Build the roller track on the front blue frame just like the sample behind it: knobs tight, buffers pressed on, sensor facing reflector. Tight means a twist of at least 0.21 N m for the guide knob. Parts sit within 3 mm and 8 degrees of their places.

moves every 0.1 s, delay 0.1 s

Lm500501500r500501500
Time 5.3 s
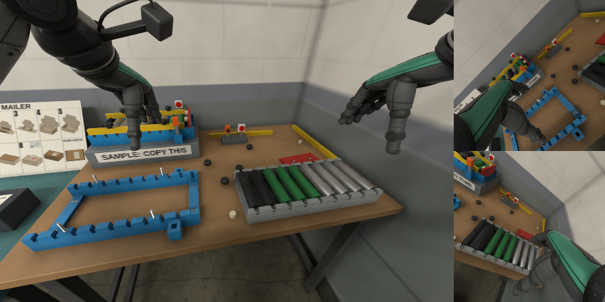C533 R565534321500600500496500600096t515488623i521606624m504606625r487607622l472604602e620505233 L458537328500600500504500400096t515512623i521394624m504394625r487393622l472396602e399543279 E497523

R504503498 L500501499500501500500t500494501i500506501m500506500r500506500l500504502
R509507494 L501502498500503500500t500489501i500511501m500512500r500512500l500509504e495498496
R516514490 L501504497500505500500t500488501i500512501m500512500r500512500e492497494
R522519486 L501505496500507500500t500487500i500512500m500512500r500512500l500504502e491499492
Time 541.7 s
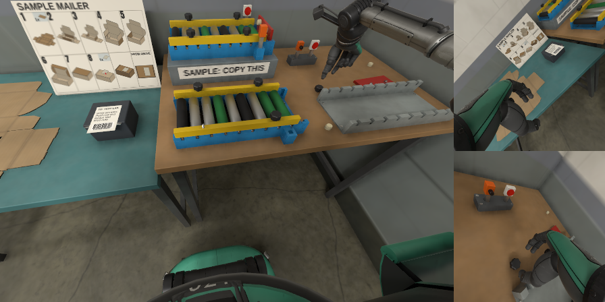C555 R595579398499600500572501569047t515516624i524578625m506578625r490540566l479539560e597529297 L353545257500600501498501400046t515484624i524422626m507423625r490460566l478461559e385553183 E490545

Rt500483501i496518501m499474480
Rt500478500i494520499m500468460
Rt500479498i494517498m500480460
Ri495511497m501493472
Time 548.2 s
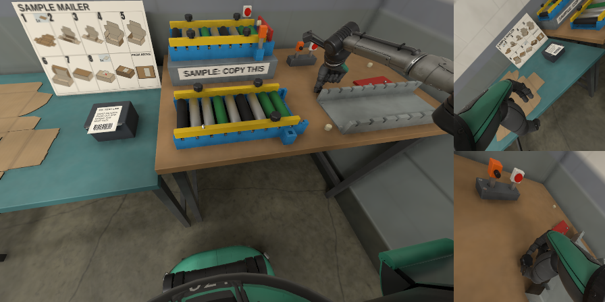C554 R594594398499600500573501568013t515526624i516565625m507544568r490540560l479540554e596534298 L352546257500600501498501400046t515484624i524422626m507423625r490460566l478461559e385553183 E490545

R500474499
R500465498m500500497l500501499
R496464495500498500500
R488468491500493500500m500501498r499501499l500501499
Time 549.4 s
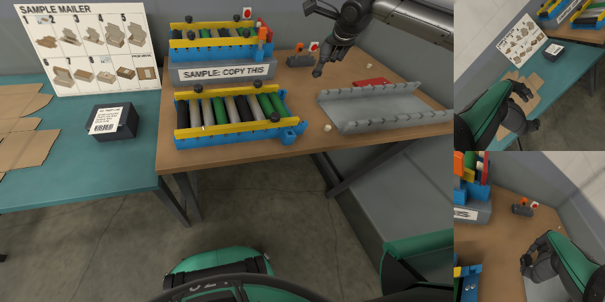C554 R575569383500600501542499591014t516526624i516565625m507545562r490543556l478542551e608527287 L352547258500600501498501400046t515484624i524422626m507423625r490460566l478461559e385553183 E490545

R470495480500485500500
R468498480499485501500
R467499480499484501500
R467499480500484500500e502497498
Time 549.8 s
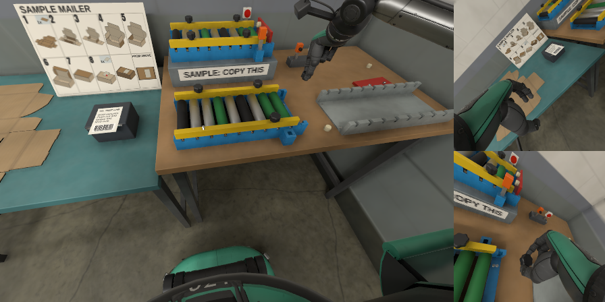C554 R562567374500600501519499598014t516526624i516565625m507545562r490543556l478542551e611527284 L352547258500600501498501400046t515484624i524422626m507423625r490460566l478461559e385553183 E490545

R467499479500484500500
R468500479499485500500
R467499481499485501500
R466500480499484501500
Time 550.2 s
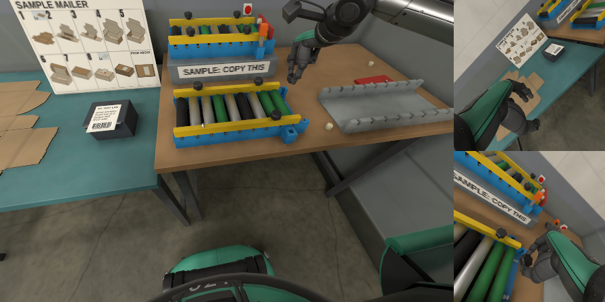C555 R548565365500600501496499600014t516526624i516565625m507545562r490543556l478542551e612525282 L353545257500600501498501400046t515484624i524422626m507423625r490460566l478461559e385553183 E490545

R466500480500484500500
R467500480500484500500
R468500480500484500500e495497505
R468499479500485501500e495496505
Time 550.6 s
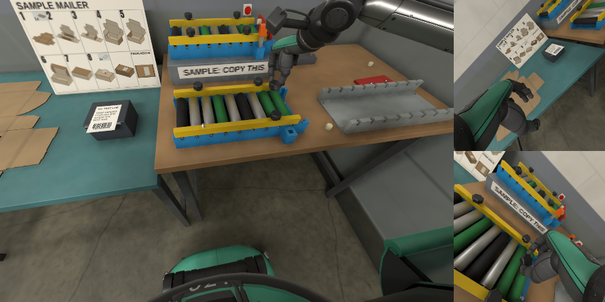C555 R533565356500600500472500596014t516526624i516565625m507545562r490543556l478542551e610526284 L353545257500600501498501400046t515484624i524422626m507423625r490460566l478461559e385553183 E490545

R467498478500485501500
R467499478499484500500
R467499479499484500500
R468499480500485500500
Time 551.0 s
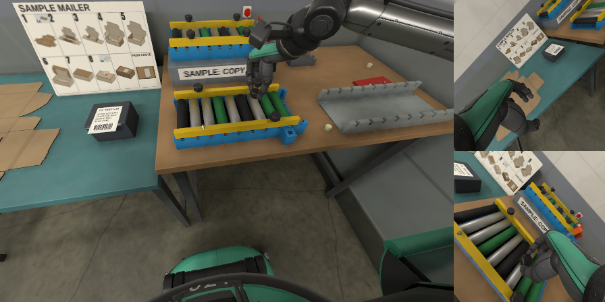C554 R518566347500600500450500587014t516526624i516565625m507545562r490543556l478542551e607526288 L352546257500600501498501400046t515484624i524422626m507423625r490460566l478461559e385553183 E490545

R468500480500484500500
R466501478500484501500e486497512
R464502477500487501500e483496514
R463503477500491500500e479497516
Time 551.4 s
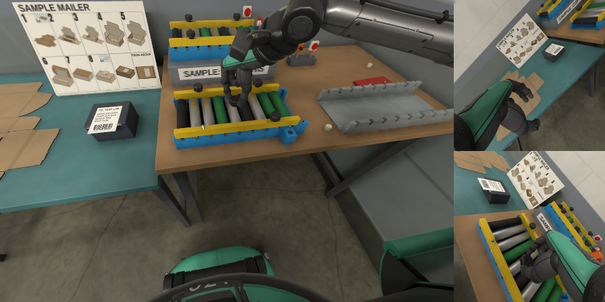C554 R504566338500600500431500572014t516526624i516565625m507545562r490543556l478542551e601525293 L352546257500600501498501400046t515484624i524422626m507423625r490460566l478461559e385553183 E490545

R464506478499494500500t500518495e477499516
R468509481500496501500e478500514
R478513486
R490513494
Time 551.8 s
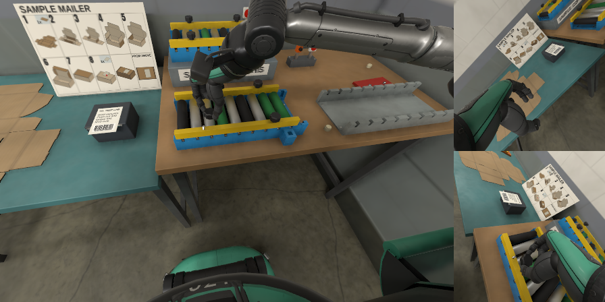C554 R489569329500600500424500565013t515526624i516565625m507545562r490543556l478542551e592524300 L352546257500600501498501400046t515484624i524422626m507423625r490460566l478461559e385553183 E490545

R498509500500500500500
hold
hold
hold
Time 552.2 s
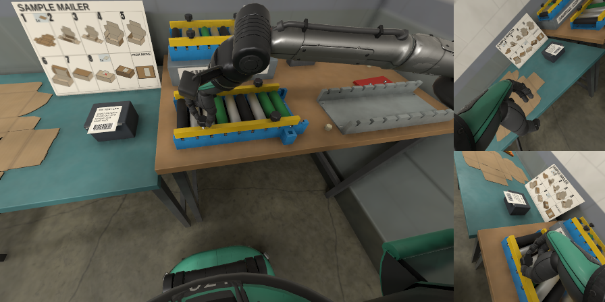C554 R486573327500600500423500564013t515526624i516565625m507545562r490543556l478542551e589526301 L352546257500600501498501400046t515484624i524422626m507423625r490460566l478461559e385553183 E490545

R500500500
Rt503518495
R499500501
R498500501
R498500501
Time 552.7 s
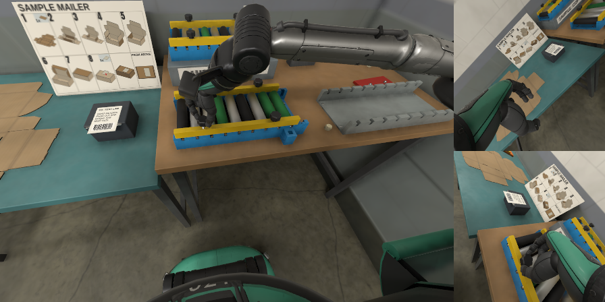C554 R486573327500600500423500564013t516526624i516565625m507545562r490543556l478542551e589526301 L352546257500600501498501400046t515484624i524422626m507423625r490460566l478461559e385553183 E490545

R498500500
R499501500
hold
R500501499
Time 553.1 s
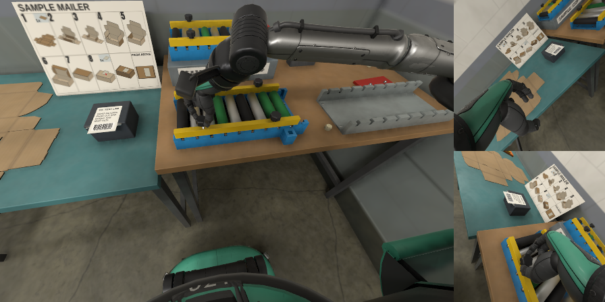C554 R485573328500600500423500564013t516526624i516565625m507545562r490543556l478542551e589526302 L353546257500600501498501400046t515484624i524422626m507423625r490460566l478461559e385553183 E490545

R500501499
R501502499
hold
R501502500
